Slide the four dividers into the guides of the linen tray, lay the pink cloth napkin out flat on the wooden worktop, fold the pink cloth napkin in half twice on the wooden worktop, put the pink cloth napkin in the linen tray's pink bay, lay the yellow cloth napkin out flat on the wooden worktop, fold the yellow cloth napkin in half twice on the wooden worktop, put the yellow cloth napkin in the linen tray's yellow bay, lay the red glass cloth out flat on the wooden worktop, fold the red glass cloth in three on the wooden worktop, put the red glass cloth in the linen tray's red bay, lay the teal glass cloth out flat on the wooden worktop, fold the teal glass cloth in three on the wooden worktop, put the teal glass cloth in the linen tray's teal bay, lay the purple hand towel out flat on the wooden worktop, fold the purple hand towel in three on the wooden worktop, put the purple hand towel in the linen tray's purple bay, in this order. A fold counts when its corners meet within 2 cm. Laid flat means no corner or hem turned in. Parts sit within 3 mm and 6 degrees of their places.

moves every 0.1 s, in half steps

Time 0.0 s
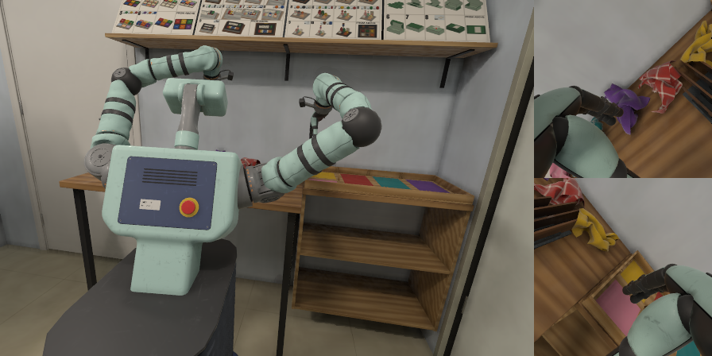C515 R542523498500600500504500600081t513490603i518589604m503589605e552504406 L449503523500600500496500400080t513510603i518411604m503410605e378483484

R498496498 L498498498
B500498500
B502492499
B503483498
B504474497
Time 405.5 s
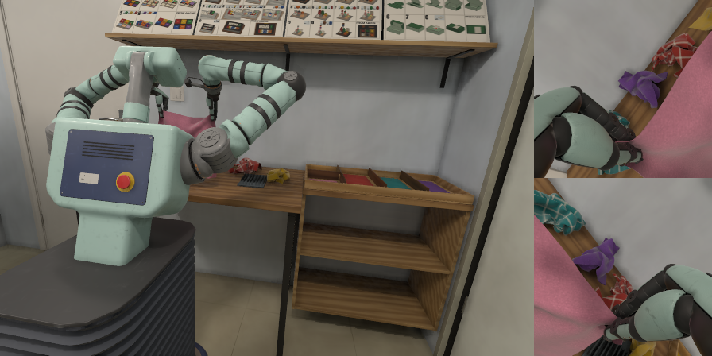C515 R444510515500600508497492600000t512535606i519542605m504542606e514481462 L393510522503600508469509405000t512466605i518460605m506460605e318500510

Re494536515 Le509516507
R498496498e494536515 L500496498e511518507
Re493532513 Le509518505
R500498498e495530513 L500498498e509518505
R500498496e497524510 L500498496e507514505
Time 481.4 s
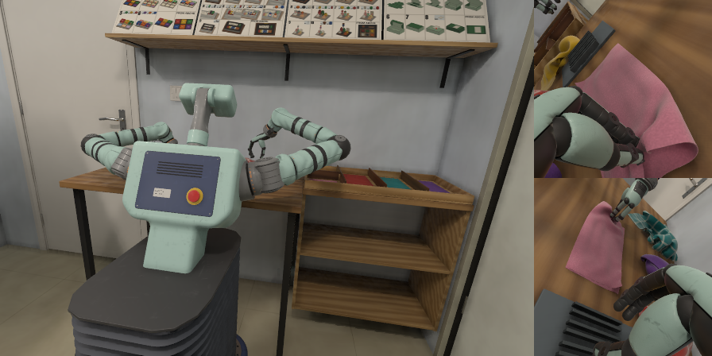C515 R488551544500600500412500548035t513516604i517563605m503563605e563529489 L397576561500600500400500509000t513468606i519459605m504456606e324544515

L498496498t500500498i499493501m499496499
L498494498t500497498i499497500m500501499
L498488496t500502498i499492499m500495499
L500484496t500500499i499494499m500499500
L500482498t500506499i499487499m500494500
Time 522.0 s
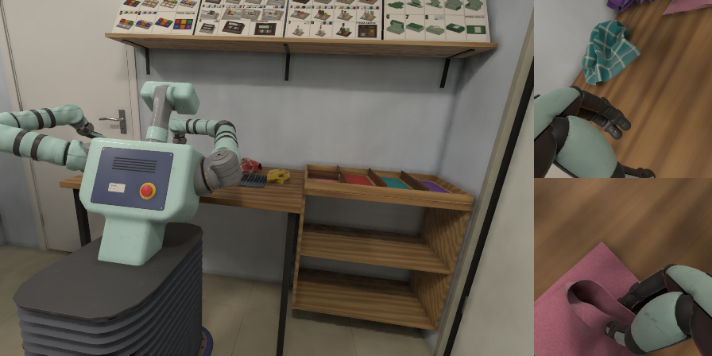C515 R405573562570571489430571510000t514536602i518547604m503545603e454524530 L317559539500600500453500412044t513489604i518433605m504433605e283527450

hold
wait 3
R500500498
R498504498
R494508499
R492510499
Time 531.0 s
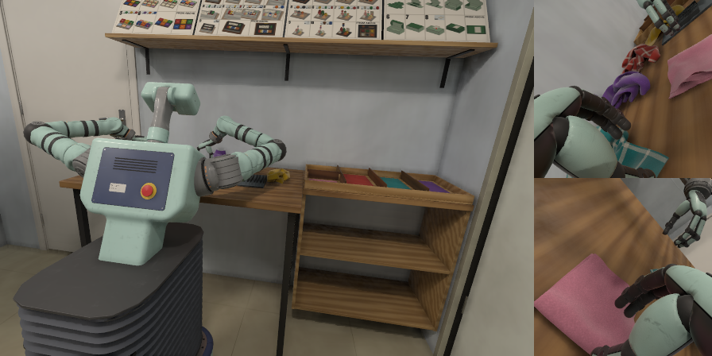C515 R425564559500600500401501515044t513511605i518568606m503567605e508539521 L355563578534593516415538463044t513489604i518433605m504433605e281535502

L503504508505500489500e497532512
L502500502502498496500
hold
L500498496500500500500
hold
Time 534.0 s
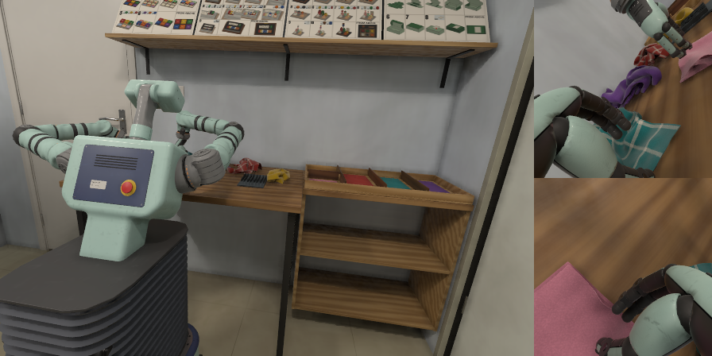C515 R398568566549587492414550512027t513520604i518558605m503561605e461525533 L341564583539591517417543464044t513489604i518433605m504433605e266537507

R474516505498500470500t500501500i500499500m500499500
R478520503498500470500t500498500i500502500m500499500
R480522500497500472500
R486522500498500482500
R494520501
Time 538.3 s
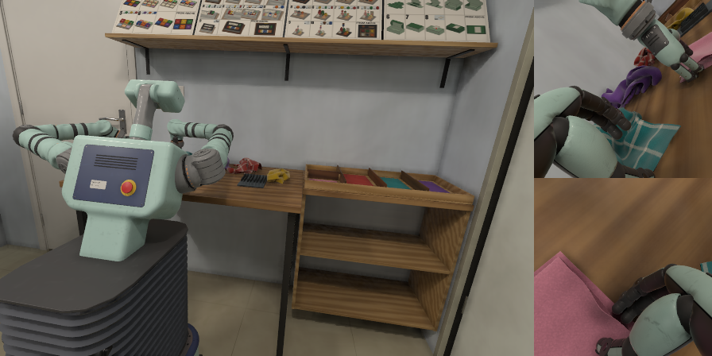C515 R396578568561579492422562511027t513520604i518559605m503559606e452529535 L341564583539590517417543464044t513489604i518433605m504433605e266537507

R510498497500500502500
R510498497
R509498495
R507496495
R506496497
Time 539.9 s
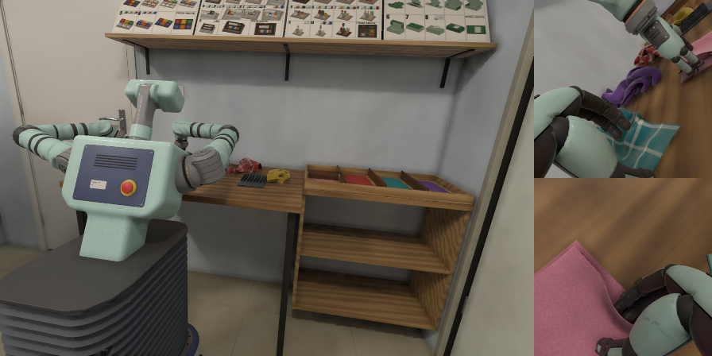C515 R401578567559580491421560511027t513520604i518559605m503559605e457529535 L341564583539590517417543464044t513489604i518433605m504433605e266537507

R506496497
hold
hold
hold
R502496498500500504500t500501500
R502496498503500508500t500506500i500497500m500499500
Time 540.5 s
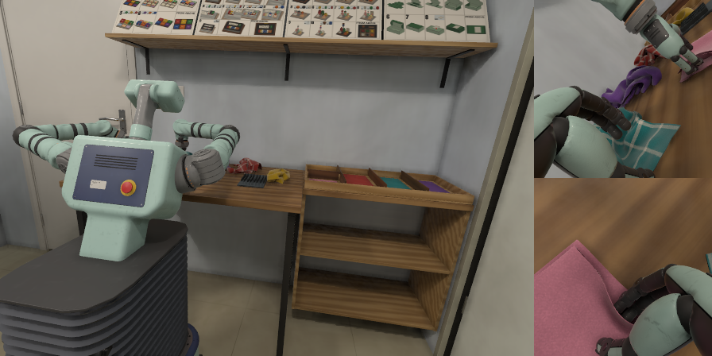C515 R401578567558581491420559511026t513520604i518559605m503559605e458529534 L341564583539590517417543464044t513489604i518433605m504433605e266537507

R503498496503500512500t500501500i500499500m500500501
R505500495502500516500t500505499i500496499m500498500
R504500498502500516500t500499500i500501500m501500500
R504500498502502516500i500500501m500498500
R504498498502502518500t500501500i500500501m500499500
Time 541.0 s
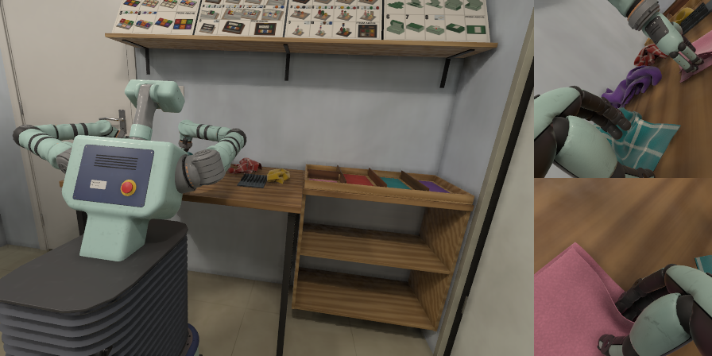C515 R401579567546589493412546513022t513523604i518558605m504558605e465532534 L341564583539590517417543464044t513489604i518433605m504433605e266537507

R504498498502500518500t500500501m500498500
R502500498504500516500t500501500i500498499m500499500
R502500498504500516500t500506499i500495499m500497500
R500500498502500516500t500503500i500495500m500496500
R498500498502500514500t500503500m500495500
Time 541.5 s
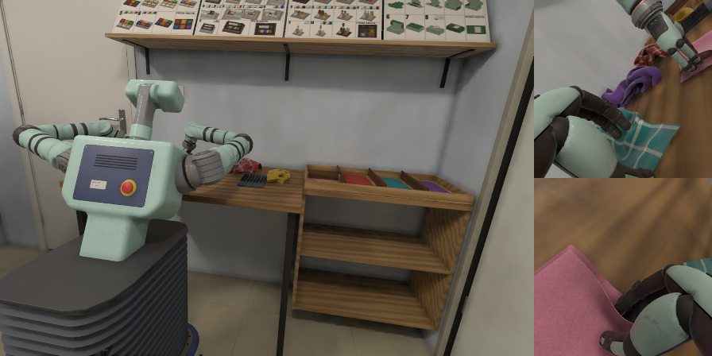C515 R401580567532595496406532514014t513527604i518552605m504554605e473537533 L341564583539590517417543464044t513489604i518433605m504433605e266537507

R496500498501500510500i500497500m500495500
R494500499t500503500i500495500m500495500
Rm500495500
R498498498t500503500i500495500m500495500
Rt500503501i500495500m500495500
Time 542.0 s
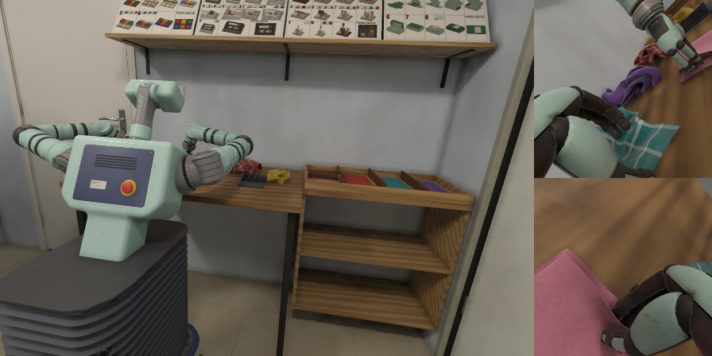C515 R399580567529596496405529514005t513530604i518547605m504547605e473539533 L341564583539590517417543464044t513489604i518433605m504433605e266537507

Ri500495500m500495500
Rt500504500i500495499m500495500
Rt500506500i500494499m500495500
Rt500507499m500495499
Rt500506499i500498499m500498499
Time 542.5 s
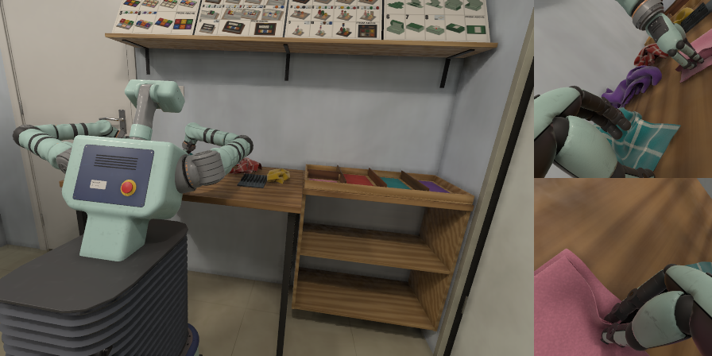C515 R399580567529596496405529514000t513531606i518543606m503541606e473539533 L341564583539590517417543464044t513489604i518433605m504433605e266537507

Rt501512496i499493497m500495497
Rt501518493i498489495m501493496
Rt502521492i498487495m501492496
hold
hold
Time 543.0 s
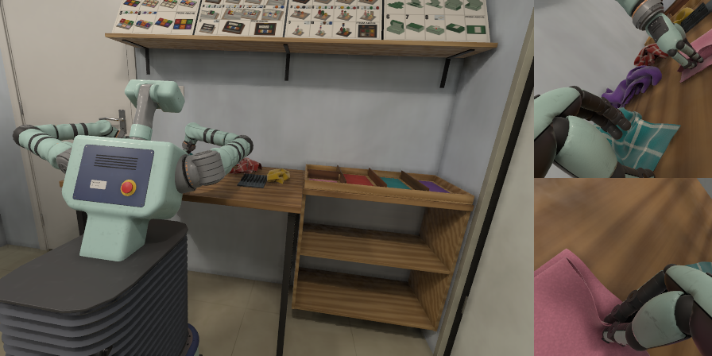C515 R399580567529596496405529514000t513532606i518542605m504541606e473539533 L341564583539590517417543464044t513489604i518433605m504433605e266537507

hold
Ri498488495m500492496
hold
hold
hold
R502488498500500498500
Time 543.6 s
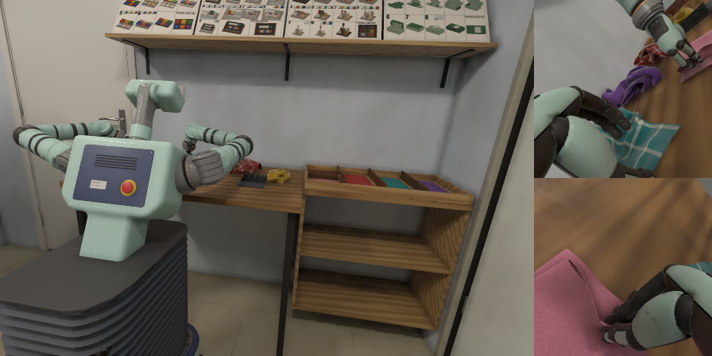C515 R399580567529596496405529514000t512532605i518541605m502540606e473539533 L341564583539590517417543464044t513489604i518433605m504433605e266537507

R506480497
R508476497500500496500
R509474495499500494500t503521492
R511472495499500494500
R512470497500500496500
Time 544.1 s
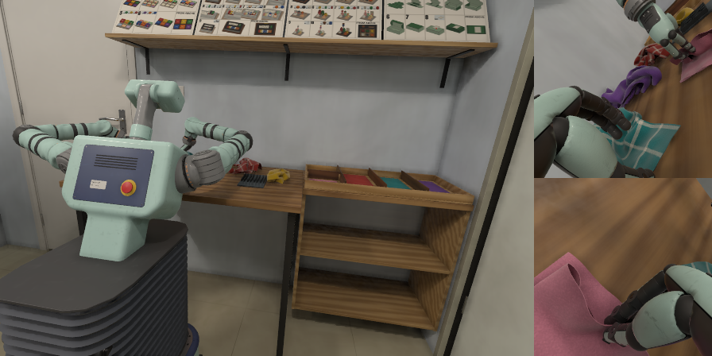C515 R402574567533594495407534514000t512532605i518541605m502540606e472534533 L341564583539590517417543464044t513489604i518433605m504433605e266537507

R516470496
R517470494500500498500
R521472493
R524472495
R524474495
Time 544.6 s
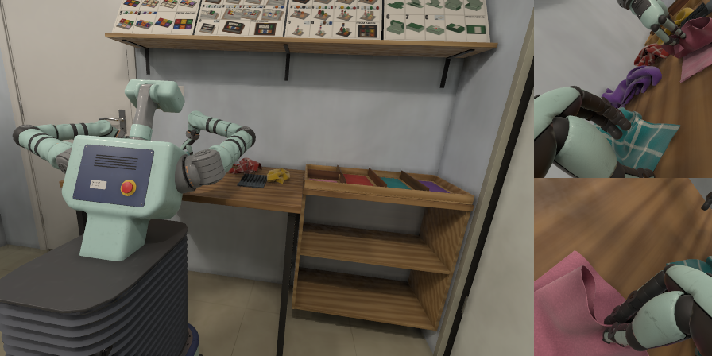C515 R407566566534594495407534514000t512532605i518541605m502540606e475529531 L341564583539590517417543464044t513489604i518433605m504433605e266537507

R519476494
R517478494
R514482496
R508488497
R504494498
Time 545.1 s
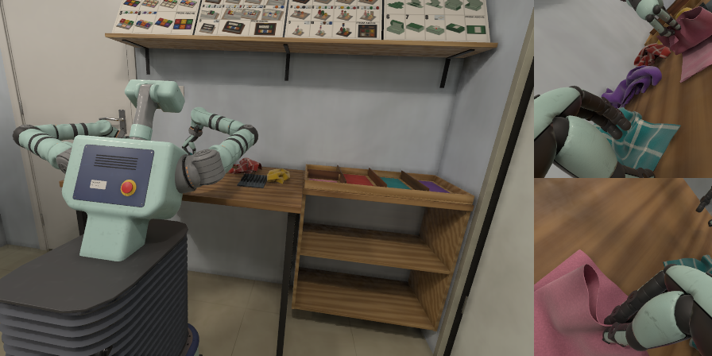C515 R410563566534594495407535514000t512532605i518541605m502540606e478527529 L341564583539590517417543464044t513489604i518433605m504433605e266537507

hold
hold
hold
hold
hold
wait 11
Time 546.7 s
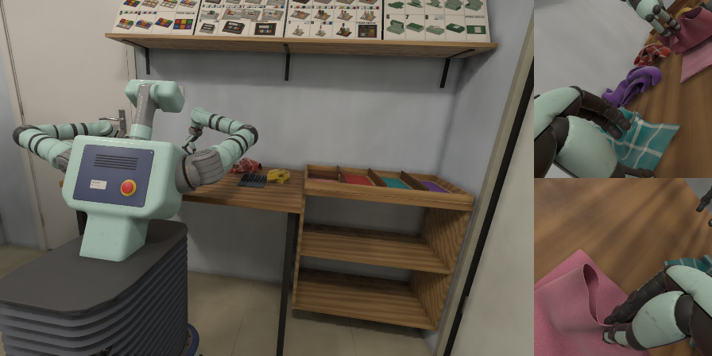C515 R410563566534594495407535514000t512532605i518541605m502540606e478527529 L341564583539590517417543464044t513489604i518433605m504433605e266537507

hold
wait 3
Re495520507
Re493532511
R498500498500500496500
R496504498499500490500
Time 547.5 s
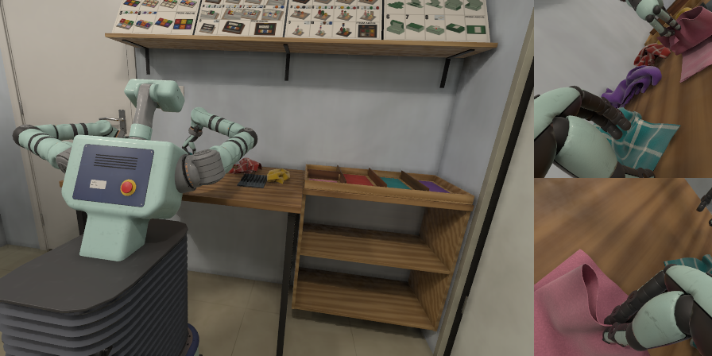C515 R410563566535593495408536514000t512532605i518541605m502540606e477530530 L342564583539591517417543464044t513489604i518433605m504433605e266538507

R490502499498500484500
R488502499497500478500
R488504499497500476500
R488506499497500476500
R488506499497500478500
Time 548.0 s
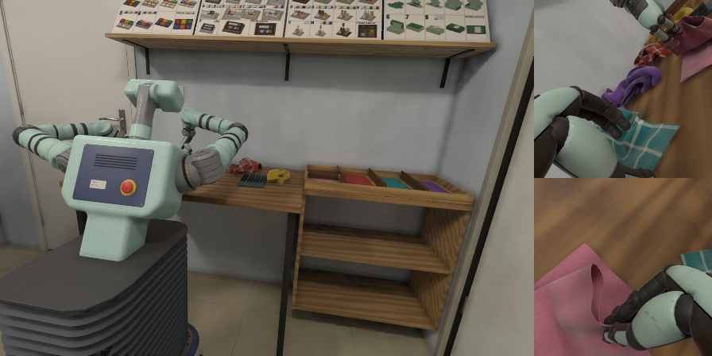C515 R407565566553584492416554512000t512532605i518541605m502540606e466525532 L341564583539590517417543464044t513489604i518433605m504433605e266537507

R486506500497498478500t503521492
R486506500497498476500
R488506499497500476500
R488508499497500476500
R488508501499500476500
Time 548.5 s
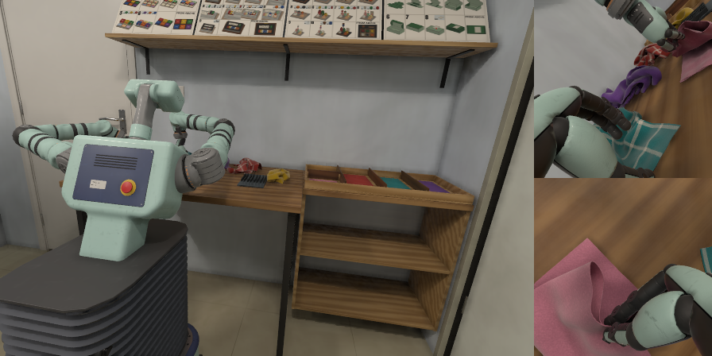C515 R403567567571570489431571509000t512532605i518542605m502540606e451522533 L341564583539591517417543464044t513489604i518433605m504433605e266537507

R488510501499500478500
R488512499497500478500
R488512499497500476500
R488510499497498476500
R490508497498498482500
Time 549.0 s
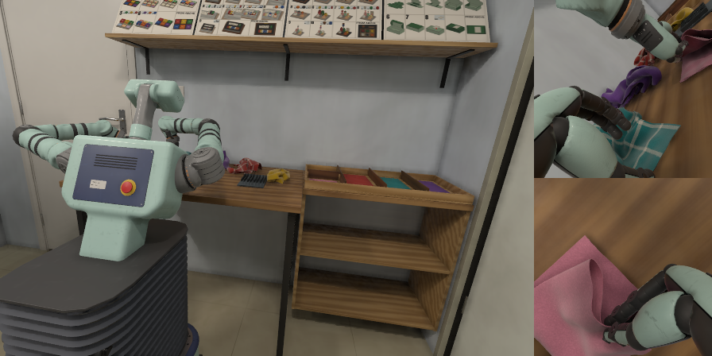C515 R400570568584552487448585507000t512532605i518542605m502540606e435523532 L341564583539591517417543464044t513489604i518433605m504433605e266537507

R494506497501500488500e464522500
R498502498501500492500
hold
hold
hold
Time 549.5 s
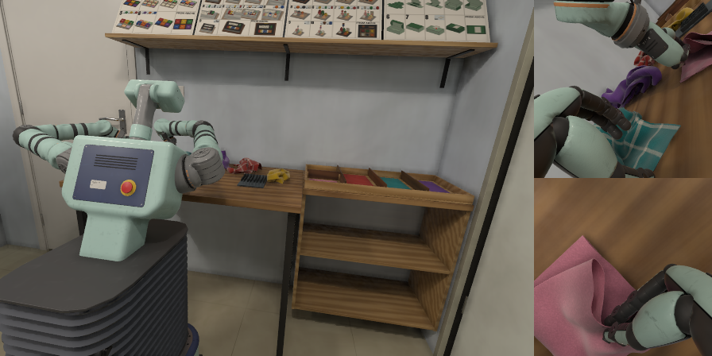C515 R399571568588546487454589507000t512533605i518542605m502540606e431525531 L341564583539590517417543464044t513489604i518433605m504433605e266537507

R503498496501500506500
R503498496501500512500
R503496496502500516500
R503494496502500520500
R504494498503500522500
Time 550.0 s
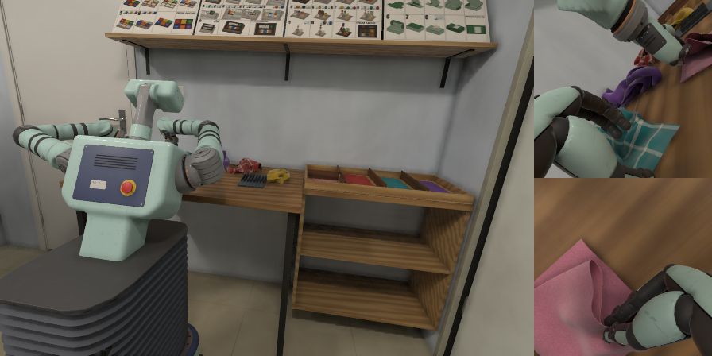C515 R399572568583555488446584508000t512532605i518542605m502540606e438525533 L341564583539590517417543464044t513489604i518433605m504433605e266537507

R506496497503500522500
R505498495503500522500
R503496496505500522500
R503496496505500522500
R503496496503500524500
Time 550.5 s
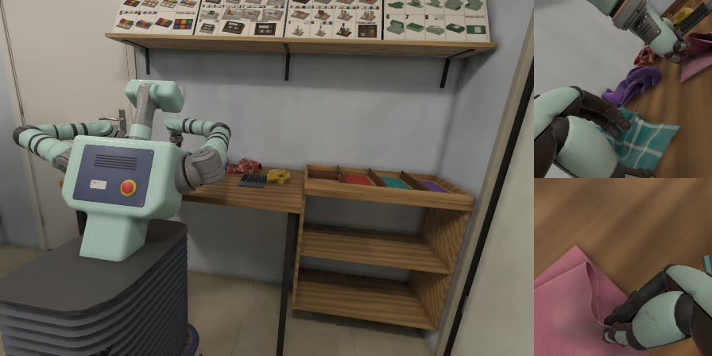C515 R399572567568572491428569510000t512532605i518541605m502540606e450527534 L341564583539590517417543464044t513489604i518433605m504433605e266537507

R504496498503500524500
R504496498503500522500
R504496498502500516500
R504498498501500512500
hold
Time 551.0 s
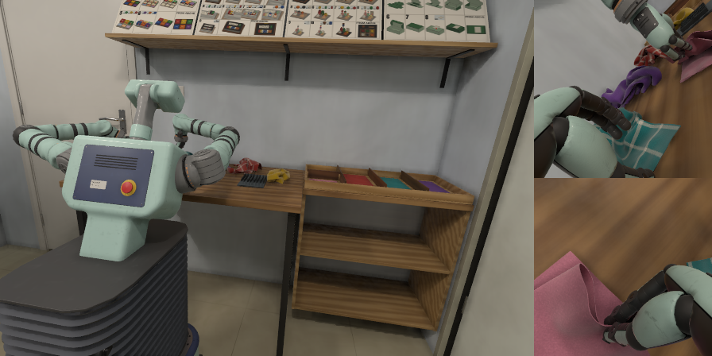C515 R399572567554584493417555512000t512532605i518541605m502540606e459531535 L341564583539590517417543464044t513489604i518433605m504433605e266537507

hold
hold
R511488495499502506500 L511496495500502500500
R521478493501502512500 L525496493500504502500t500499500
R532472494502500518500 L537496493500506504500i500501500m500501500
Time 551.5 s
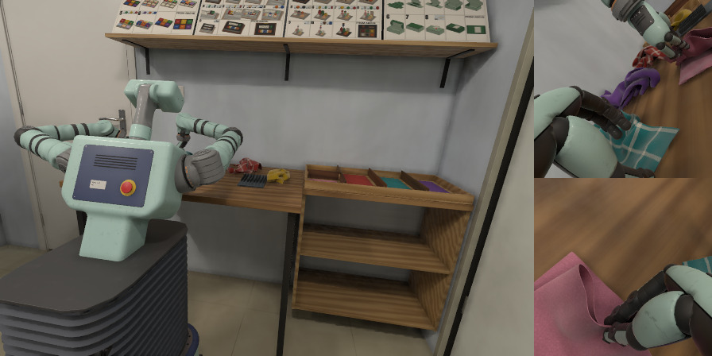C515 R401570567550586493415551513000t512532605i518541605m502540606e463531534 L344564582539591516416542465044t513489604i518433605m504433605e267539509

R537470493502500520500 L541496493500506504500i501500500m499500500
R539468491503500522500 L545496493500508504500t500495500i500503500m500502500
R541468491503500524500 L545494493498508502500t500498500i500502500
R545474491503500526500 L543494493498506502500t500495500i500503500
R547478490503500528500 L541494493500506504500t499500500i500501500m500501500
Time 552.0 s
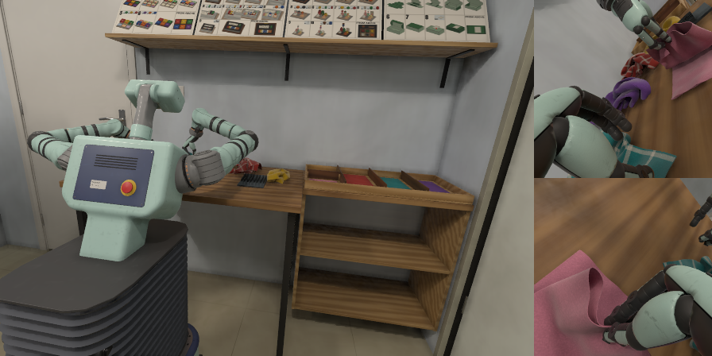C515 R411563565530595496406530514000t512532605i518541605m502540606e481534530 L356564581537592513413539471038t513486605i518435605m503434605e270544517

R549480492503500528500 L541494491500508504500t500501500
R549482492503500528500 L539494491500506502500t500501500
R549486492503500528500 L539496493500506502500m500501500
R549488490503500528500 L540496495500506502500m500500501
R549496490501500526500 L537494493498506502500t500495500i500503500m500501500
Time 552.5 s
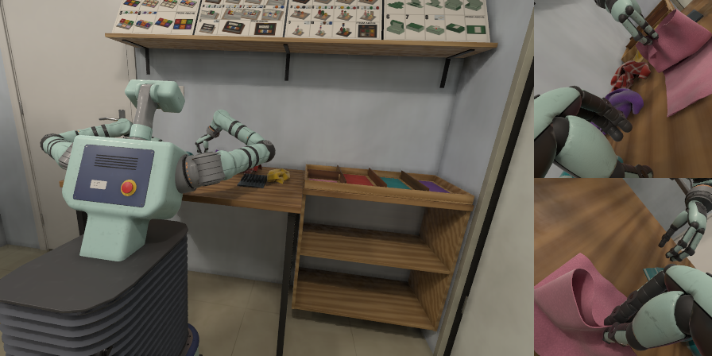C515 R424559563503600500401503514000t512532605i518541605m502540606e498542520 L367563580535593510410536476038t513486605i518436605m503435605e276547526

R547504490501500524500 L535494492498506502500t500499500i499500500
R547510490503500522500 L535494492500506502500t500495499i500503499m500502499
R545512491502500520500e534544464 L535494492500506502500t500500499i501500500m500501500
R545514491502500520500 L537494493500506502500t500501500i500501500m500501500
R545516493502500520500 L537496493500506502500m500501500
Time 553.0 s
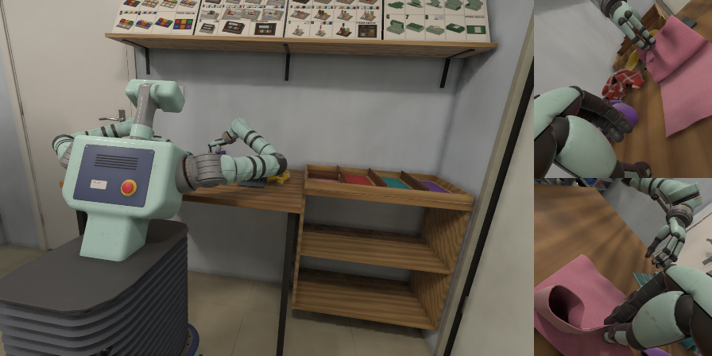C515 R434562562484599503402483514000t512532606i518541605m502540606e510553508 L375562578533594508408534481032t513482604i518438605m503437605e282549533

R543520493502500520500 L539496493500506502500t500497500i500502500
R539526493502500520500 L541494493500506504500t500499500i500501500m500502500
R537530493502500520500 L543496493498508504500t500496500i500502500
R536532494502500520500 L543496493498508502500t500500501i500501500
R531532492502500520500i499488495 L543496493500506502500t500496500i500502500e538498528
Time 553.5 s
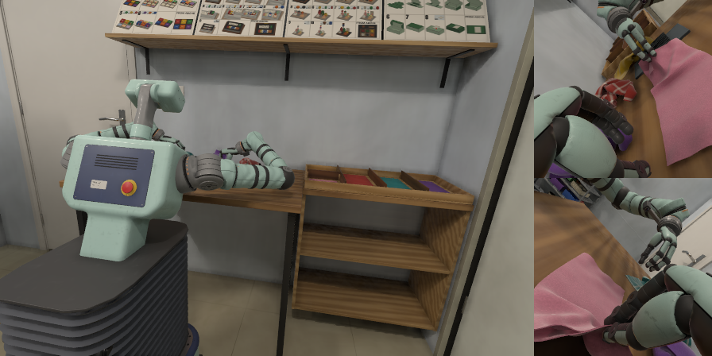C515 R446570560463593506408462514000t512532606i518541605m502539606e516563497 L388562577530595504406531487029t513481604i518440605m503439605e292549540

R527530493502500518500 L544496495500506502500t500501500i500499500e540496527
R523526493501500512500 L543494493500508502500t500501500i500500501m500501500
R518522496501498508500 L543492491500508504500t500501500i500501500m500502500
R512518497501498506500 L543494491500508504500
R502496498500500500500 L484496500500498498500i500501500
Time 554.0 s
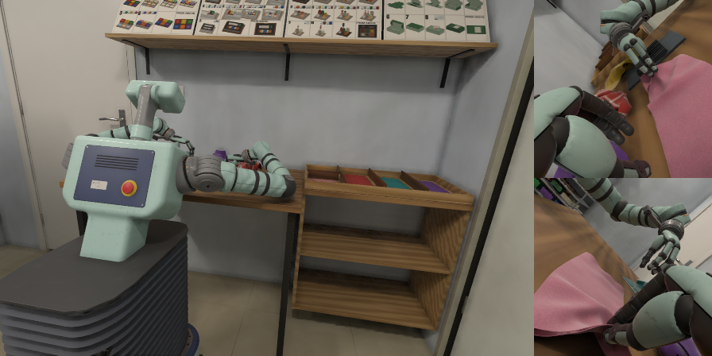C515 R451575559455589507412454513000t511532606i514541605m502540606e518569492 L401562575527596502404527494027t513481605i518441605m504440605e303548547

hold
hold
hold
hold
hold
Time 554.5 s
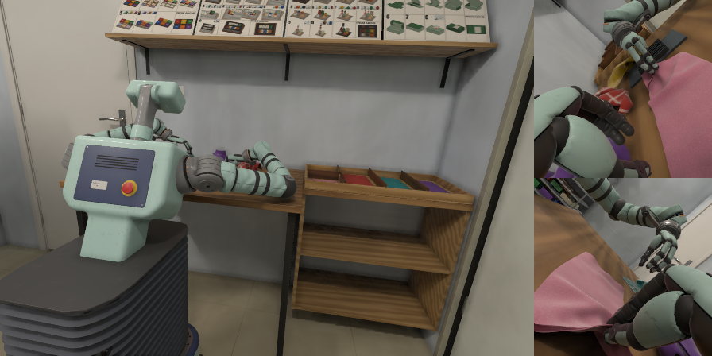C515 R451575559454589507412454513000t511532606i515541605m502540606e518569492 L396562576529596503405529492027t513481605i518441606m504441605e299548545

hold
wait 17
Re506478501
Re512454497
R498496498e512448497
Re508450497
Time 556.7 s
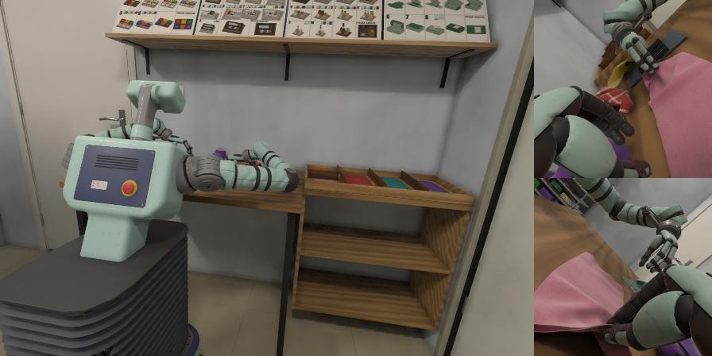C515 R451575559454589507412454513000t511532606i515541605m502540606e520561490 L396562576529596503405529492027t513481605i518441606m504441605e298548545

Re504462500
hold
hold
R500496498
hold
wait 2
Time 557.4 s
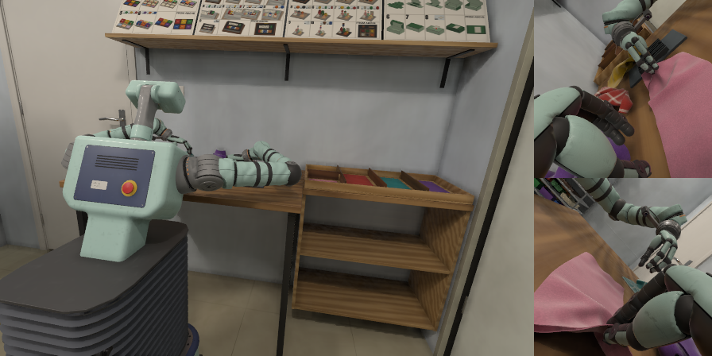C515 R451575559454589507412454513000t511532606i515541605m502540606e521555489 L396562576529596503405529492027t513481605i518441606m504441605e298548545

hold
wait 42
L514498496500500502500i500499500m500499500
L530496496498502504500t500502500i500497500m500497500
L540494497497506506500
L548496496495508509500t500503500
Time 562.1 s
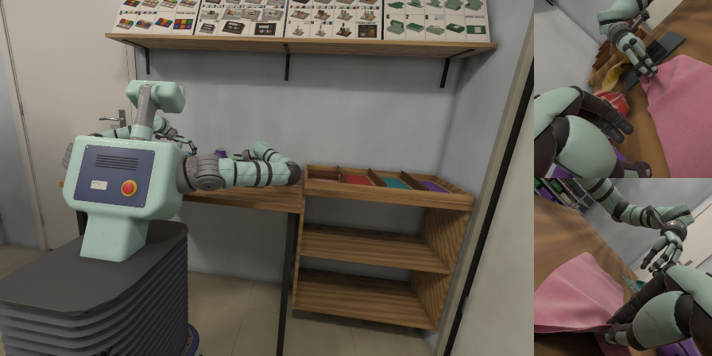C515 R451575559454589507412454513000t511532606i515541605m502540606e521555490 L403562575525597500403525494031t513482605i518438606m503438605e304547548

L554496496493508509500t500503500i500498500m500498500
L556498495493508509500m500498500
L556498495495508509500t500503500i500497500m500497500
L554498494495508509500
L556496493495508509500t500504500i500496500m500497500
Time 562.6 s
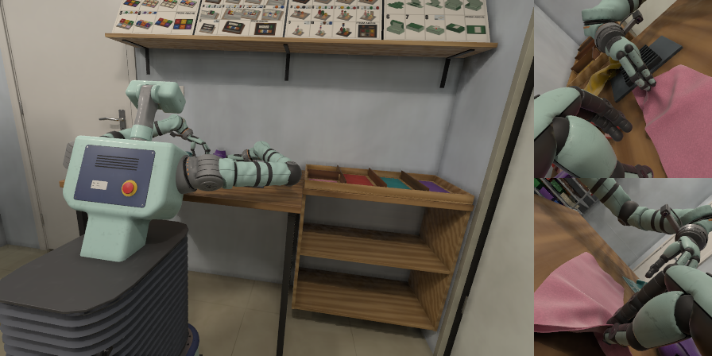C515 R451575559454589507412454513000t511532606i515541605m502540606e521555490 L419562574515598491401515501038t513486605i518435606m503435605e323544553

L556496493495508509500t500502500i500498500
L554498496495506509500t500504500i500496500m500496500
L552498496495506509500t500502500i500498500m500498500
L554496496497508508500t500504500i500496500m500496500
L554498496497508506500i500498500m500498500
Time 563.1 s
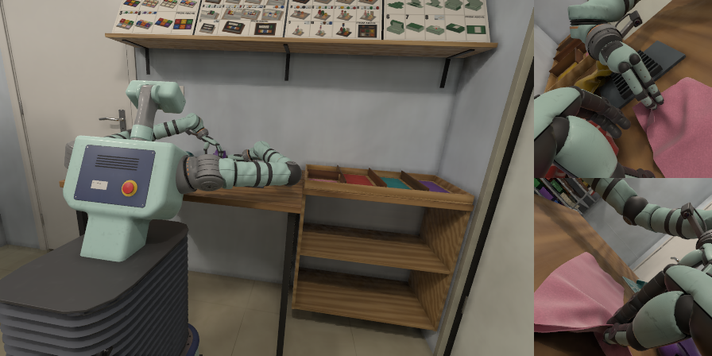C515 R451575559454589507412454513000t511532606i515541605m502540606e521555489 L433562574506599486401507507046t512490605i518431606m503431605e343541554

L556500495495508507500t500505500i500496500m500496500
L554500496495508509500t500503500i500498500m500498500
L550502494495506509500t500504500i500497500m500497500
L541506491497504504500
L531510488498502502500m500498500
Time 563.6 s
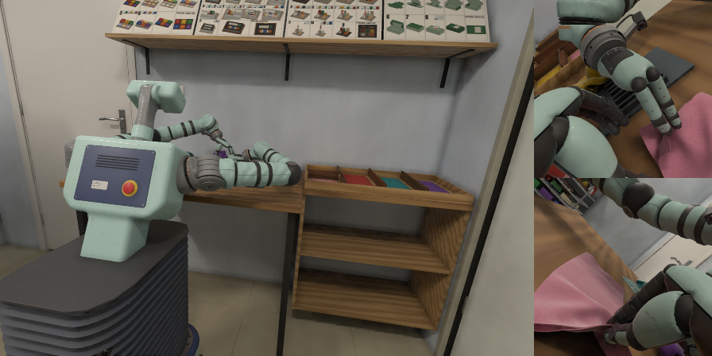C515 R451575559454589507412454513000t511532606i515541605m502540606e521555490 L447564572498598480401500514056t512495605i518427606m503427605e366538548

L521514489498500500500
L515516490
L513518490498500500500
L509516489
L505516489
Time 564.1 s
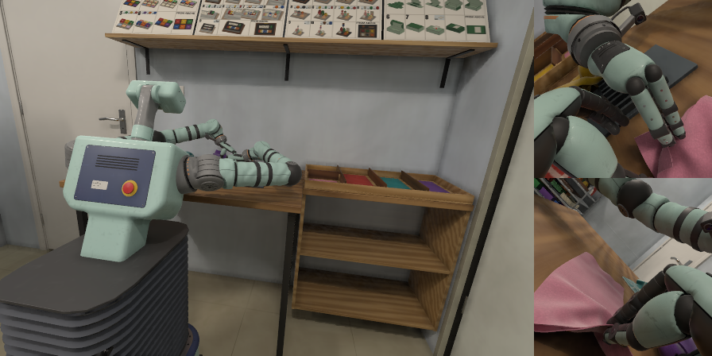C515 R451575559454589507412454513000t511532606i515541605m502540606e521555490 L453569570497597477401500515057t512496605i518426606m503426605e372540545

L501516492
L499514492
L497512490
L495512491
L495512493
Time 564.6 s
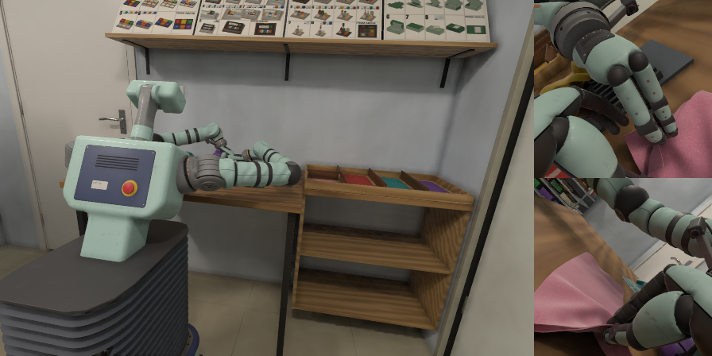C515 R451575559454589507412454513000t511532606i515541605m502540606e521555490 L453574568497597478401500514057t512496605i518426606m503426605e370543546

L495512493e496506502
L495510491e498504502
L495506493
L497502494
hold
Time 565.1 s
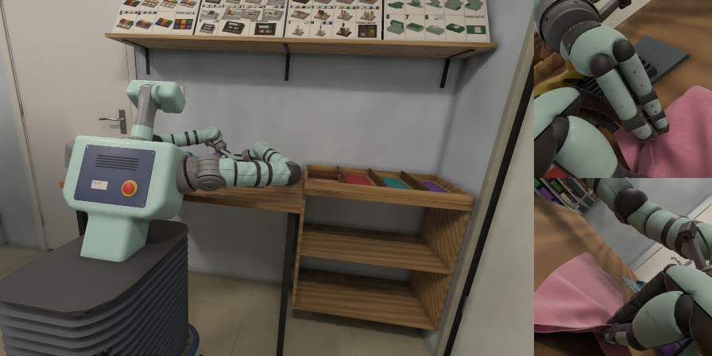C515 R451575559454589507412454513000t511532606i515541605m502540606e521555490 L453577567497597478401500514057t512496605i518426606m503426605e368545547

hold
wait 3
L494496497
hold
L494496497
hold
